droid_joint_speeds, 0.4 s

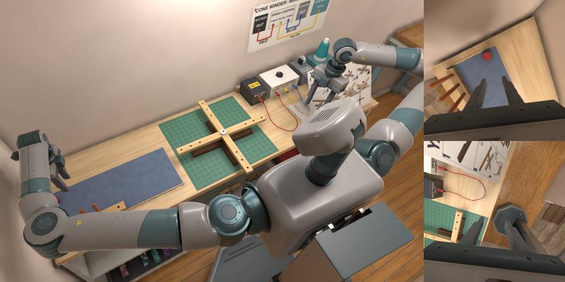R joints 135 73 -122 131 -67 85 -51, 407 -350 249, -3 14 -99, -97 -25 0, 60. L joints 91 74 -96 75 92 -85 79, 559 669 109, 0 -1 -100, 98 -21 0, 46. Torso joints 731. Base. Camera -155 410 1101, 54 -27 -80, -42 -90 3

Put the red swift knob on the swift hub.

[0.00, 0.00, 0.00, 0.00, 0.00, 0.00, 0.00, 0.53, -0.16, -0.10, -0.05, -0.53, 0.11, 0.17, -0.35, 0.64, -0.001, 0.000, 0.000, 0.000]
